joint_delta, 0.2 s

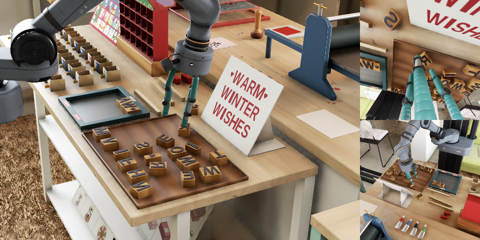R joints 33 -19 42 89 -15 71 -94, 548 -152 63, -17 11 -98, 83 -52 -20, 58. Torso joints 731. Base. Camera -115 -1456 766, 41 80 -44, 89 -45 1

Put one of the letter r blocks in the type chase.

R500503506494501501505500
